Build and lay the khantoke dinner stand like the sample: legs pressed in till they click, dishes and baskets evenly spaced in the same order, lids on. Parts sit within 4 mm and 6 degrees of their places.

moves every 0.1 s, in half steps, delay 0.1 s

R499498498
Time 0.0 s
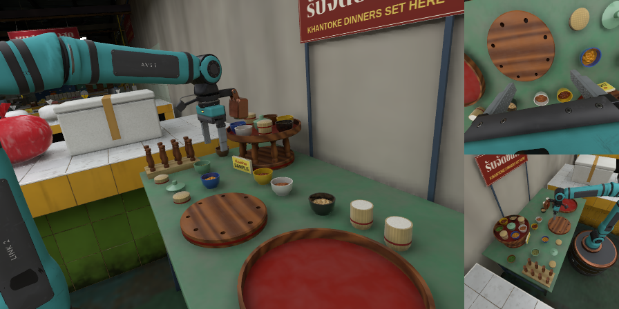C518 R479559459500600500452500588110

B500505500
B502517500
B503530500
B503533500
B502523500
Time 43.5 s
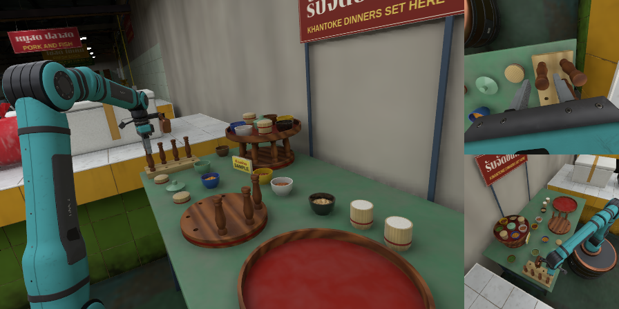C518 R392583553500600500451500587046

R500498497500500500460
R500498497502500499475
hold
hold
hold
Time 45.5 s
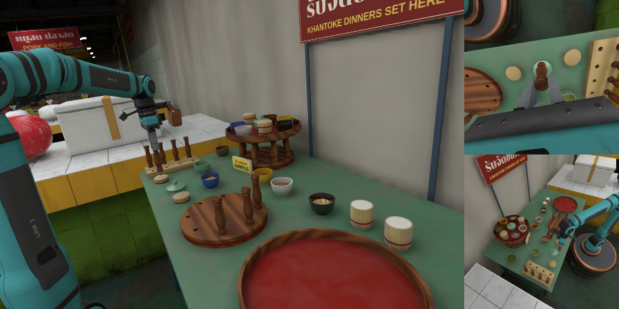C518 R419567499500600501451499587025

R572498355
R572498355
R572496355
R572496355
R570498356
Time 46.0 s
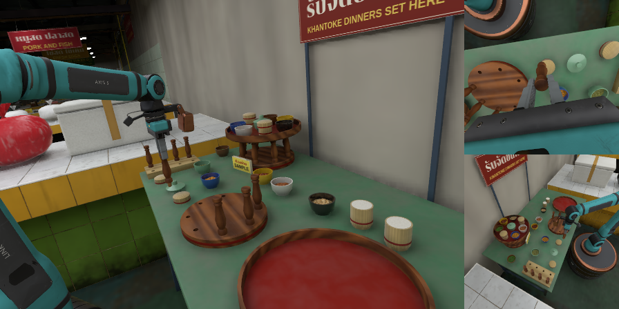C518 R435567467499600501451499587025

R571498357
R571498357
R571500357
R568502360
R564506371
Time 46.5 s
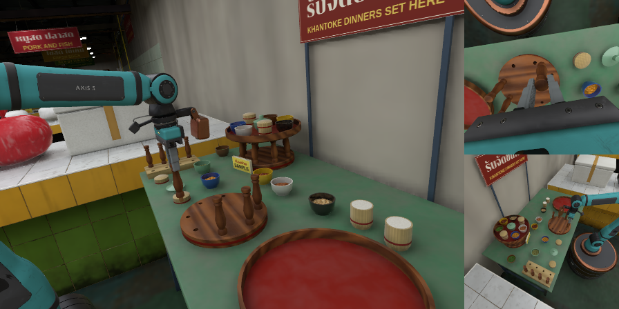C518 R450567439499600502452498587025

R557508385
R544512412
R530514442
R514510470
R505504488497500500500
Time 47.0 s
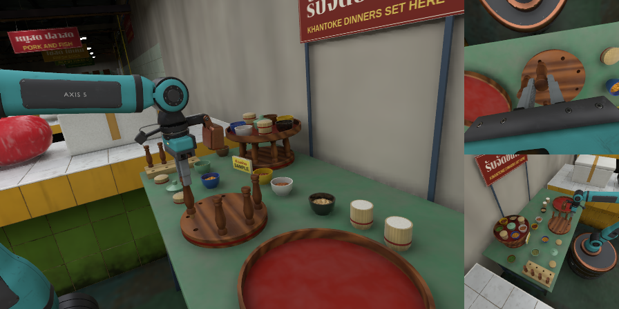C518 R460570418500600501452499587025

hold
hold
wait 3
R498498501
hold
hold
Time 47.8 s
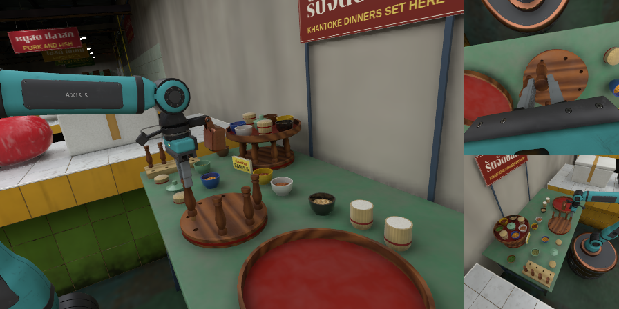C518 R460571417500600500452500587025

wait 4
R497508497
R496518498
R496532498
R497540500
R499540498
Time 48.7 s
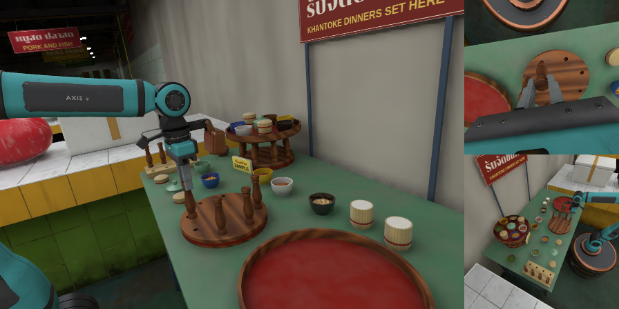C518 R460575417500600500452500587025

R499532498
R499526498
R497524500
R497520500
R499518498
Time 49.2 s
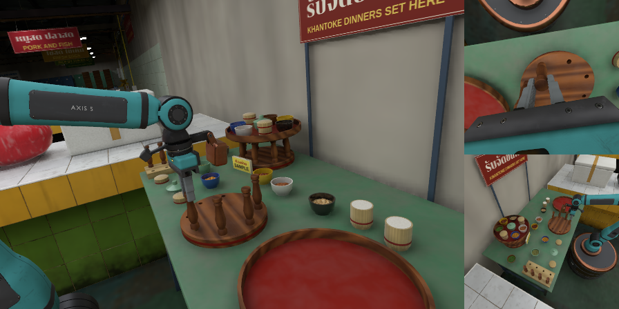C518 R460582417500600500452500587025

R499510498
hold
R499500498
R499494498
hold
hold
hold
R499498498
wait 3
R499498498500500500516
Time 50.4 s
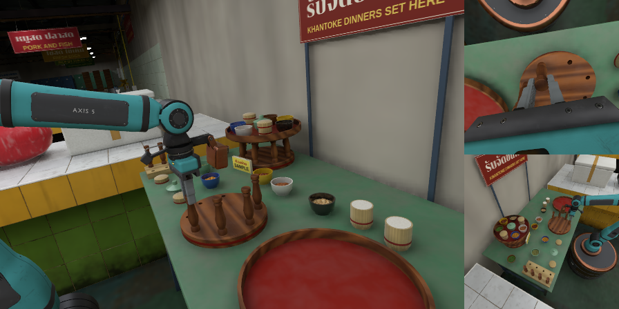C518 R460583417500600500451500587025

hold
hold
hold
R497492500500500500505
R497476500
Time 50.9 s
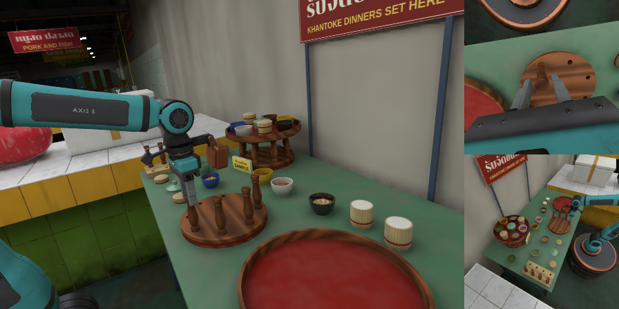C518 R460583417500600500451500587046

R496460501
R497446505
R492442522
R485450557
R473462593
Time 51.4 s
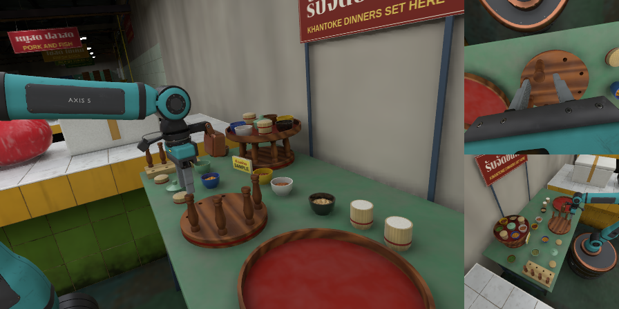C518 R459574420500600500452500587046

R464476626
R458486644
R456494654
R454500655
R454502655503500500500
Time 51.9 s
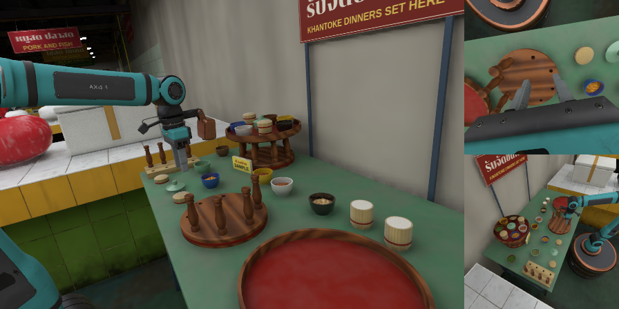C518 R451569452500600499451501587046

R454504655
R456504656
R456506656
R456506656
R454506655
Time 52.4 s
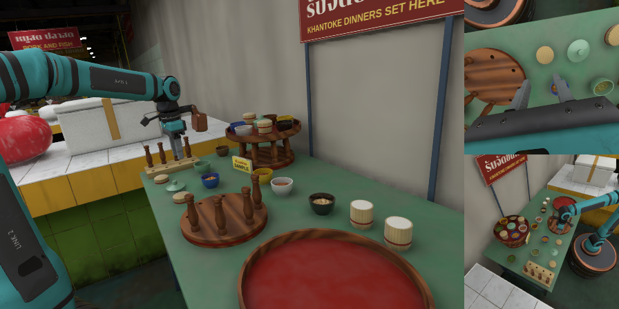C518 R441571487501600499451501587046

R454506655
R456506656
R456506656
R456504656
R456504654
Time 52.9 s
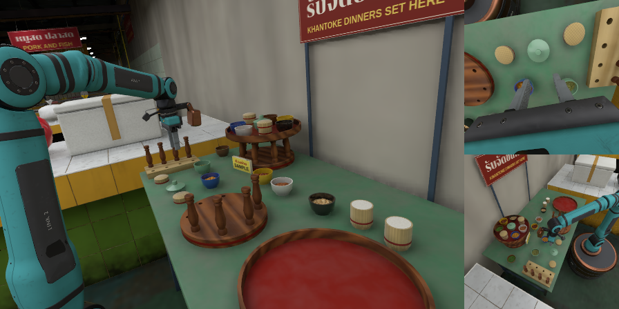C518 R432572519501600499451501587046

R456504654
R457506655
R457506655
R457506655
R459504648
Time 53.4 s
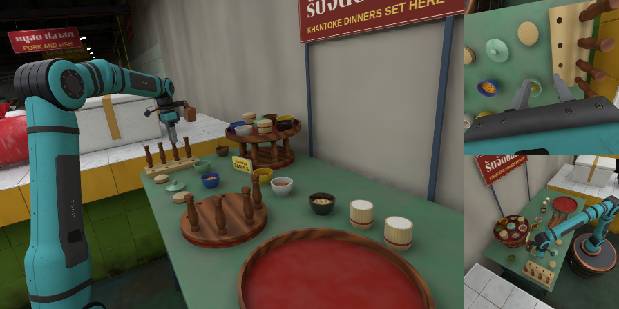C518 R422573557500600500451501587046

R462504636
R468502615
R475502583
R485500551
R492498522
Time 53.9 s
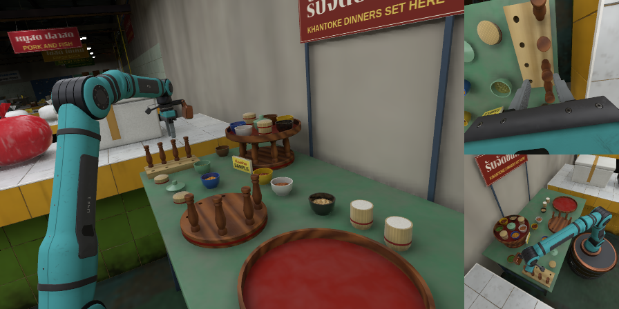C518 R416575580500600500451501587046

hold
hold
R499496498
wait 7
R500496497
R501494494
hold
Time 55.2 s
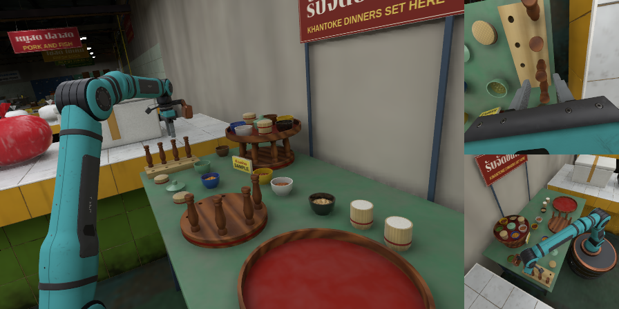C518 R415575582500600500451500587046

R499496496
hold
hold
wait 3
R500504497
R500514497
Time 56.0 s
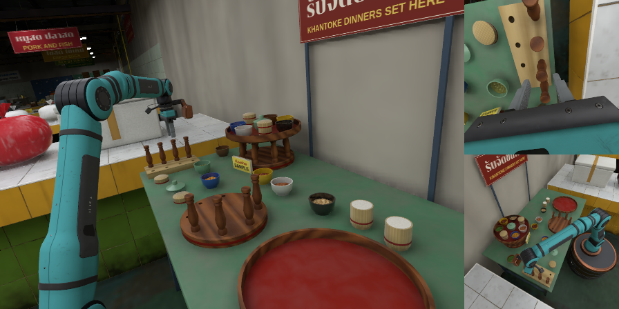C518 R415575582500600500451500587046

R502530499
R499540498
R499538498
R499526498
R500512497
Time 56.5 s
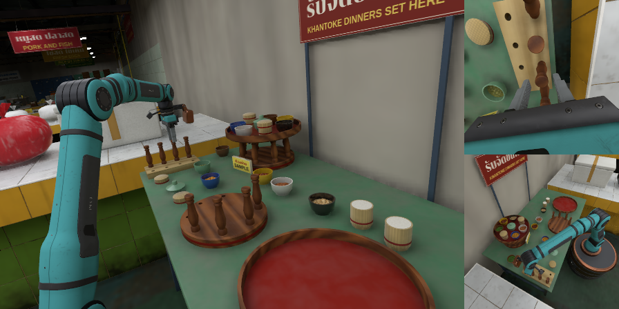C518 R415582582500600500451500587046

R500502497500500500460
R500498497500500500460
R499496498500500500465
hold
hold
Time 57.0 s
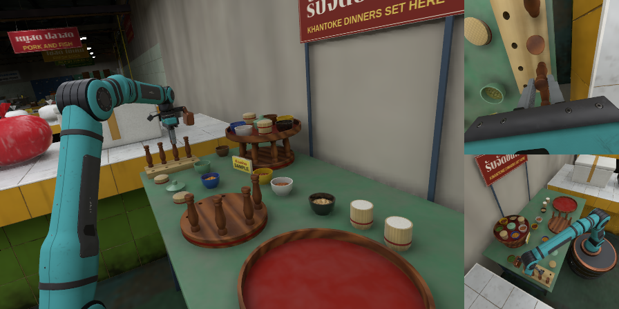C518 R415583582500600500451500587025

hold
R500484497
R500468497
R499446496
R501434492
R515444472
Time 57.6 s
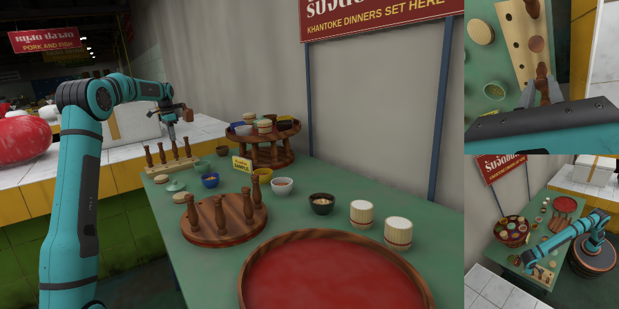C518 R415576582500600500451500587025

R535460445
R558478413
R573484390
R583486374
R585488367
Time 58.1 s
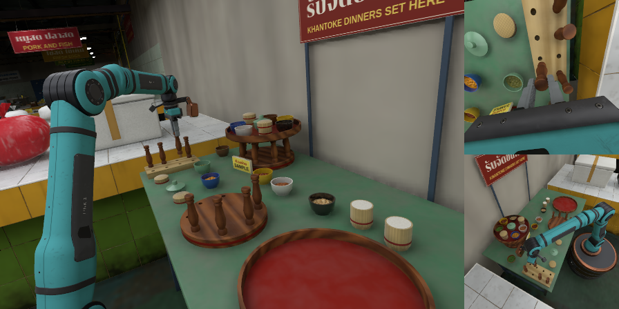C518 R426571566500600500451500587025

R586490366
R586492366
R588492365
R588494365
R588494365
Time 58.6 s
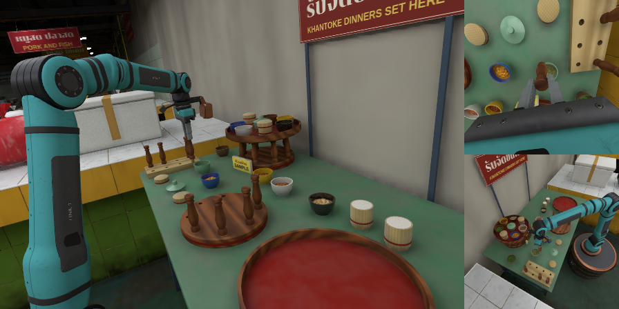C518 R448570533500600500451499587025

R586494366
R586494366
R589494366
R589494366
R589494366
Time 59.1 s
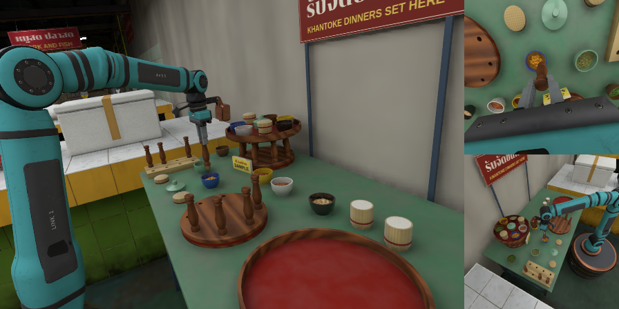C518 R465569507500600501451499587025

R588494365
R588496365
R588496365
R587498367
R582498377
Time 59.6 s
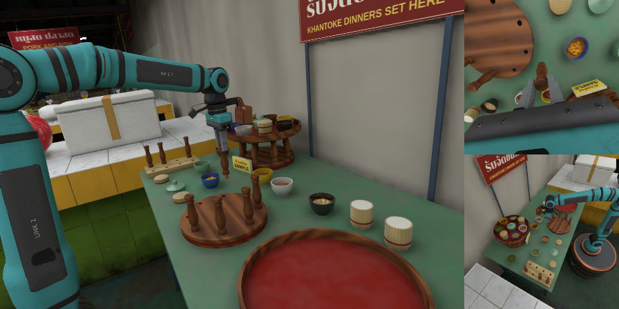C518 R487569474499600501451499587025

R573502390
R554504418
R535506445
R517504473
R507500489
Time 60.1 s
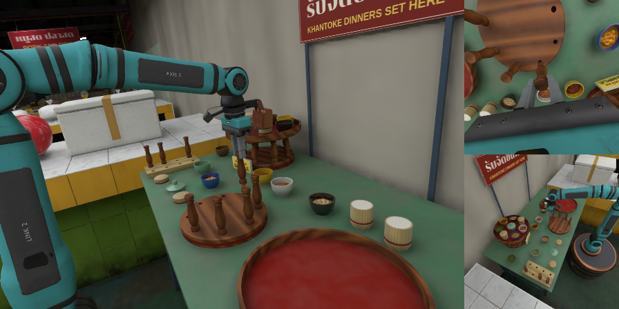C518 R498570457500600500451500587025

hold
hold
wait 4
R498498501
hold
hold
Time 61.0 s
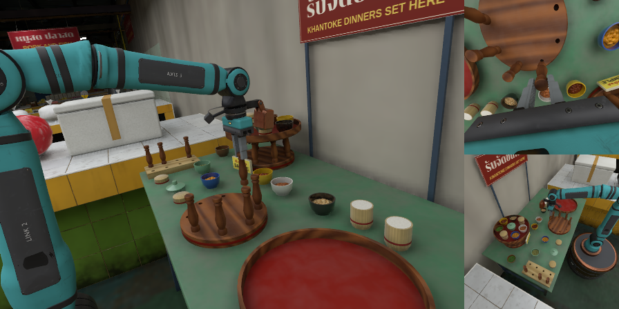C518 R498570457500600500451500587025

R499498498
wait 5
R497506497
R497518497
R497532497
R497542497
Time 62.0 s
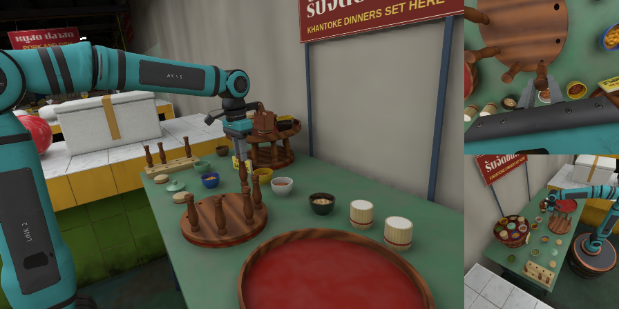C518 R498573457500600500451500587025

R497540497
R499532498
R497526500
R497524500
R499520498
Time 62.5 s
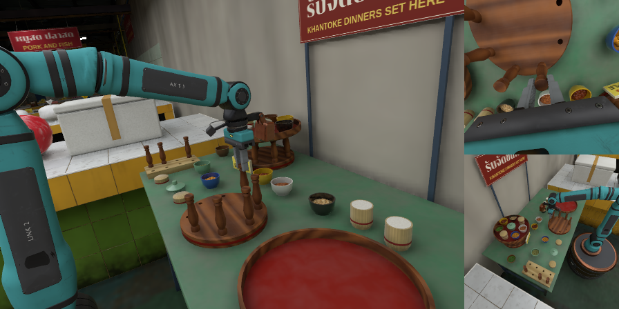C518 R498581457500600500451500587025

R499516498
R499510498
hold
R499500498
R499494498
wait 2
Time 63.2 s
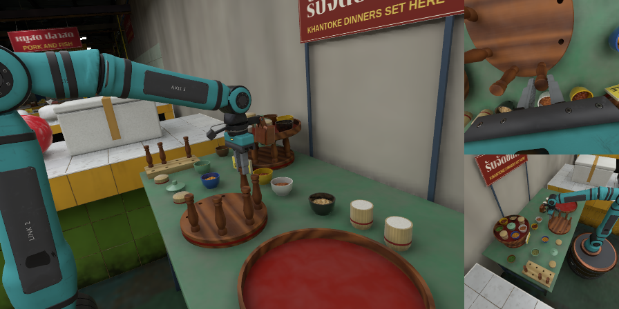C518 R498583457500600500451500587025

R499494498500502500516
hold
R499494498
hold
R499496498500500500505
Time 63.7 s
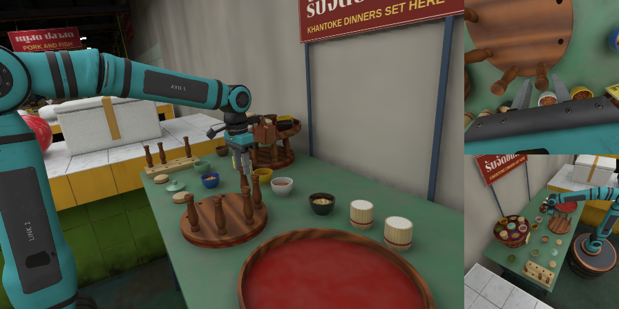C518 R498582457500600500452500588041

R499482498
R497466500
R494444505
R488434517
R473440549
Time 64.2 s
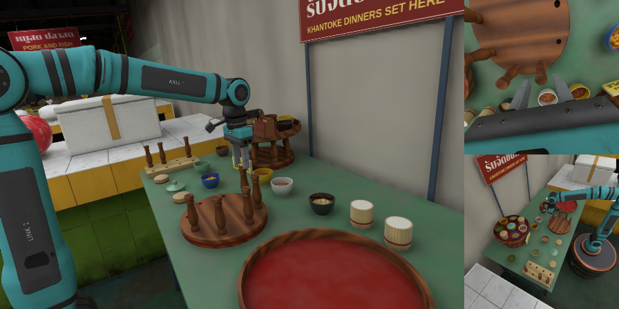C518 R497574458500600500452500588046

R457456583
R440478615
R429494634
R424502644
R421504646
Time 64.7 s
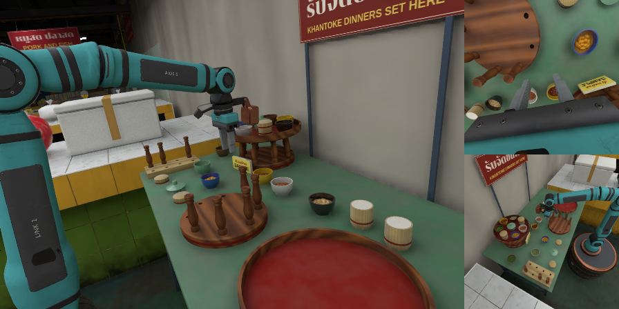C518 R485569483500600499452501588046

R421506646
R421506646
R421506646
R421506646
R421506646
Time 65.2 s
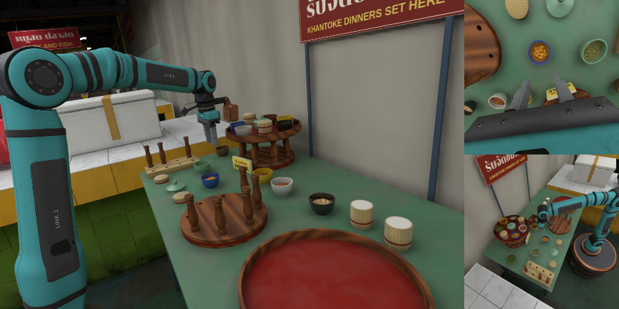C518 R468571516501600499452501588046

R422506648
R422506648
R422506648
R421506646
R421506646
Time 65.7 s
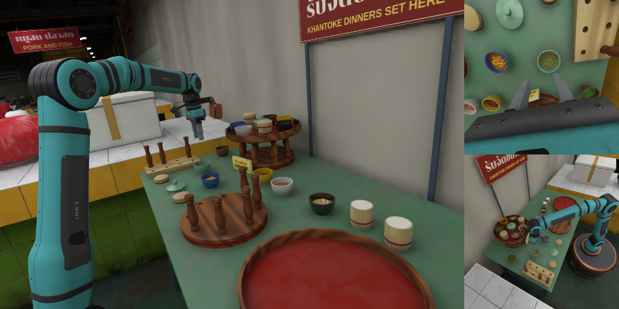C518 R451572549500600499452501588046

R424506646
R424506644
R428506635
R436504621
R452502589
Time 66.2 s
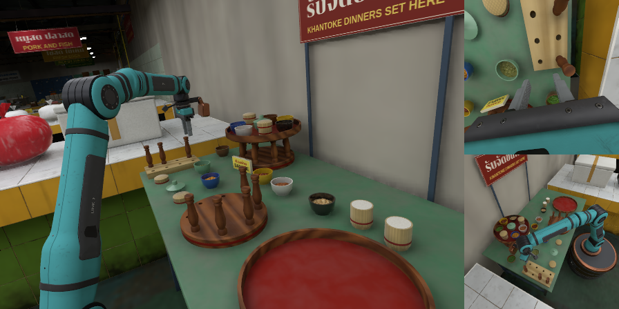C518 R436574578500600499452501588046

R469500560
R483498530
hold
hold
hold
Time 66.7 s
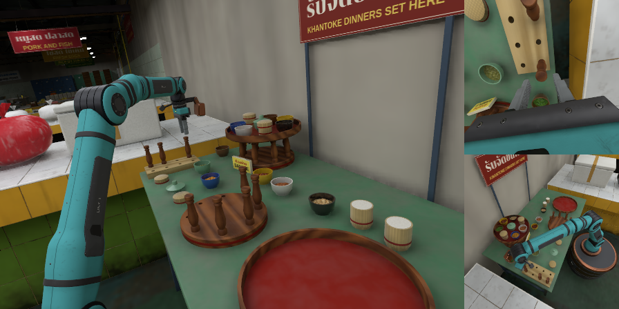C518 R430575589500600500452500588046

hold
hold
R500496497
R501496494
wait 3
R499496498
hold
hold
R499504498
R499514498501498502500
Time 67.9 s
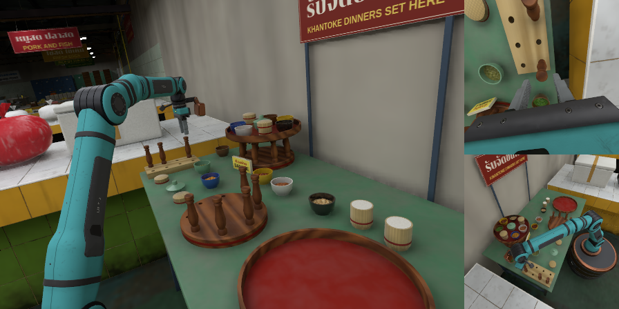C518 R430575588500600500452500588046

R500530500
R502540499
R500538497
R500528497
R499512496502500499500
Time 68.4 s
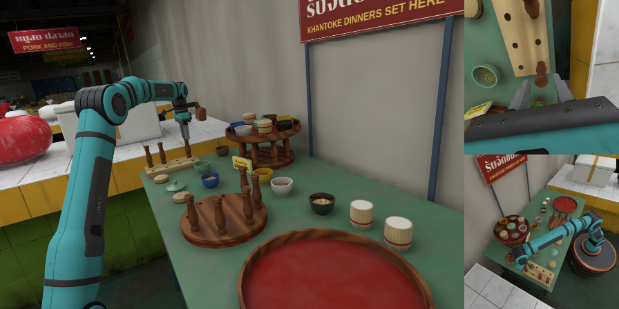C518 R430582589499600500451500587046

R499502498502500499460
R499498498502500499460
R499496498500500500460
R500498497500500500475
hold
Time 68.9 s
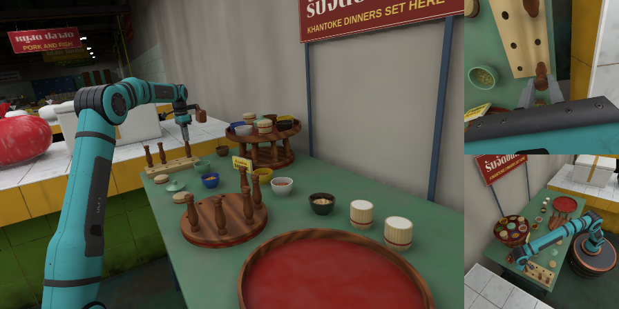C518 R430583589500600501451499587025

hold
R500484497
R499466496
R499440493
R500424484
R504426458
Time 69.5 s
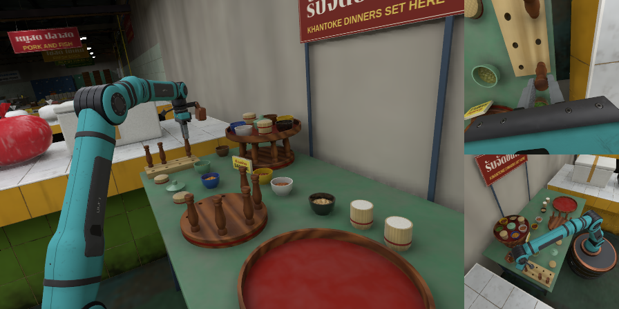C518 R431577588500600501451499587025

R510440424
R515460386
R519478360
R521492344
R522498342
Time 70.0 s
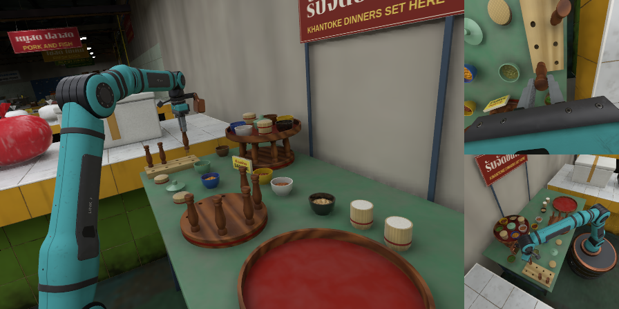C518 R433568571500600501451499587025

R520500340
R520500340
R520500340
R522498339
R523498340
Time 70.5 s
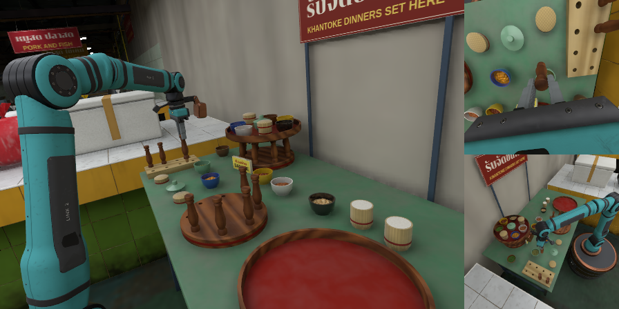C518 R438569532499600501451499587025

R522498342
R522500342
R520500340
R522500339
R522500339
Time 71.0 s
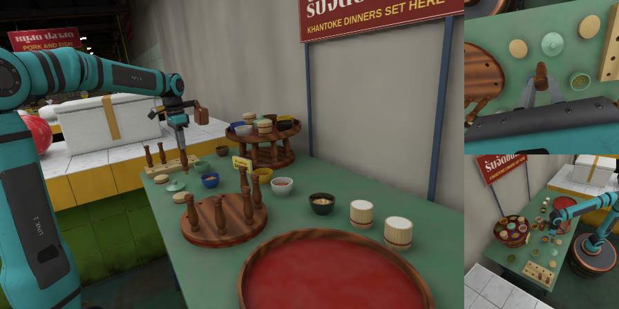C518 R443569497499600501451499587025

R523500340
R522500342
R522500342
R523500343
R521498353
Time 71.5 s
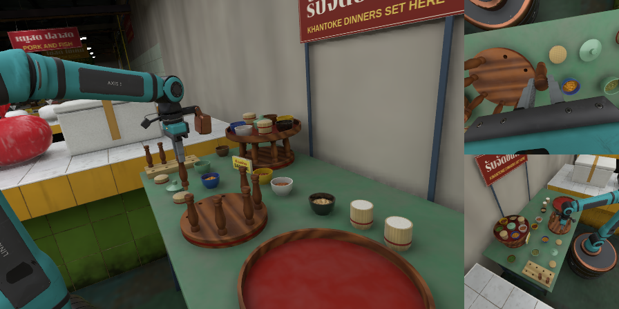C518 R448570461499600501451498587025

R518498371
R513498403
R509498435
R506498466
hold
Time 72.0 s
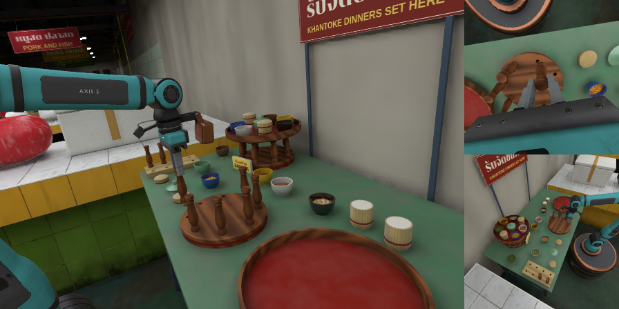C518 R451570439499600501451499587025

hold
hold
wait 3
R498498501
hold
R497498500
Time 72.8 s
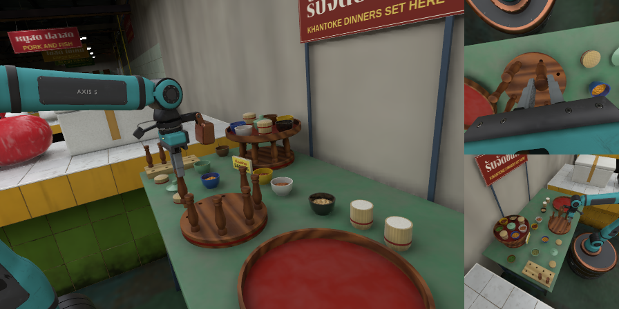C518 R452570437500600501451499587025

hold
hold
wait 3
R499506498
R499518498499500498500
R499532498
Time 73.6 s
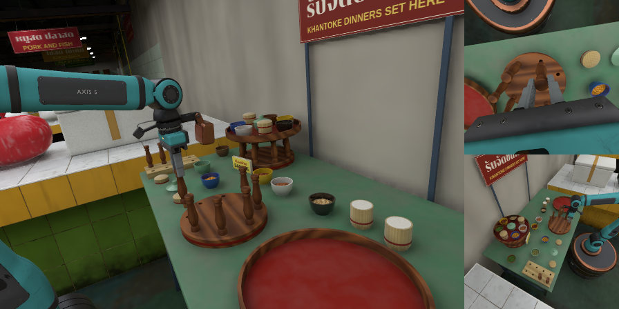C518 R452571437500600501451499587025

R499542498
R497540500
R497532500500500500500
R497526500
R499522498
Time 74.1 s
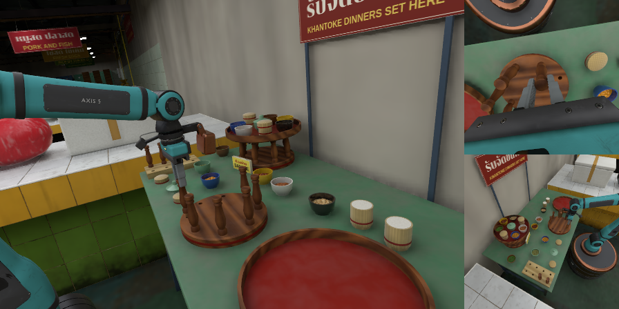C518 R452580437500600500451500587025

R499520498
R499518498
hold
hold
R497498500
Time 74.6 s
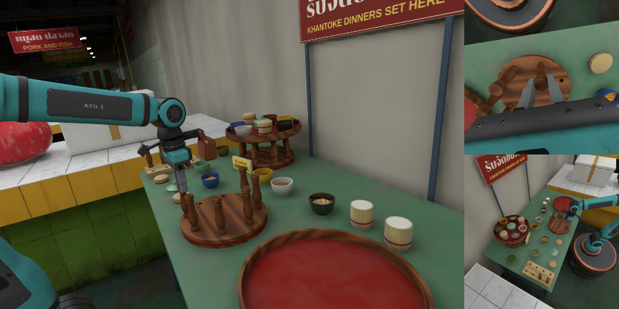C518 R452583437500600500451500587025

R497494500
R497492500
hold
hold
R499498498
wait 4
R497498500500500500516
hold
hold
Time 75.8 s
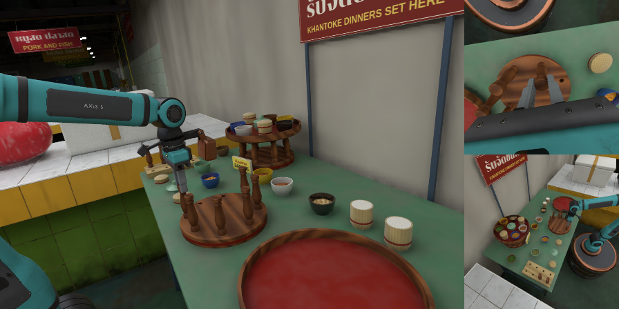C518 R452583437500600500451500587026

hold
R499490498500500500505
R499472498
R498454501
R497444505
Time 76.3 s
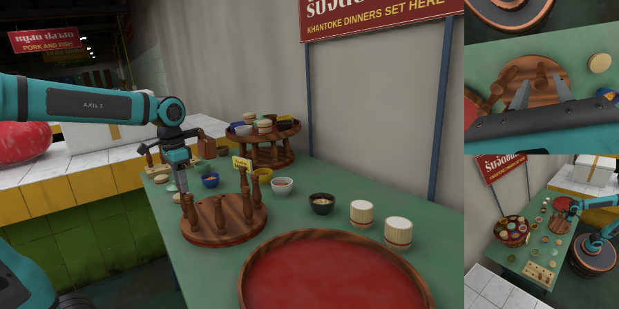C518 R452581437500600500451500587046

R490446526
R478462558
R463478596
R451490626
R444496645
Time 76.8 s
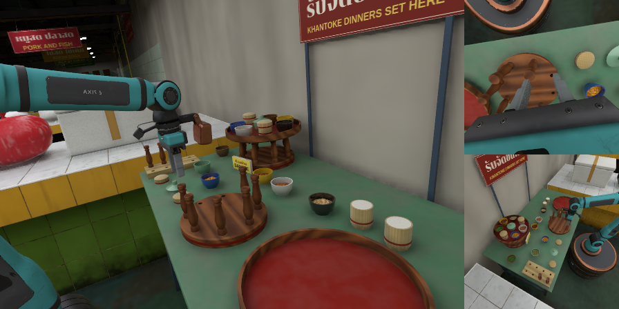C518 R447572449500600500451501587046

R439500655
R437502656
R439504658
R439504658
R439504658
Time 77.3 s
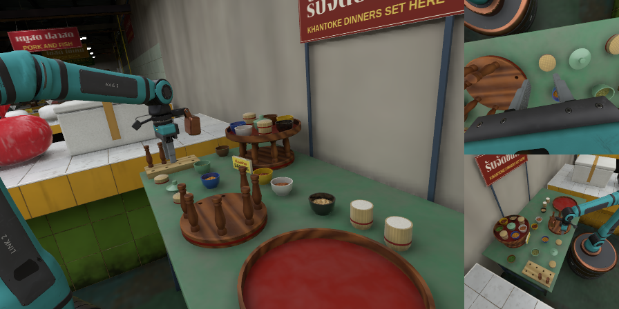C518 R434572483501600499451501587046

R439502658
R440504656
R440504656
R440504656
R440502656
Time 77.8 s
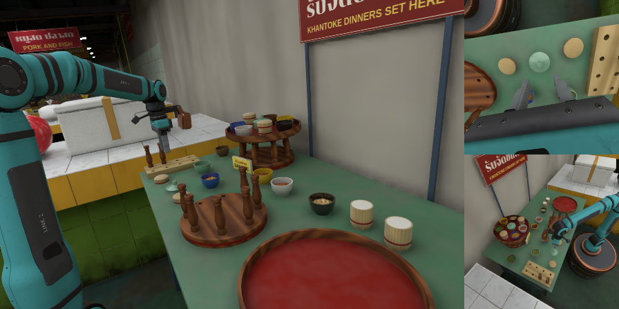C518 R421573519501600499451501587046

R440502656
R440502656
R440502656
R443502651
R447502640
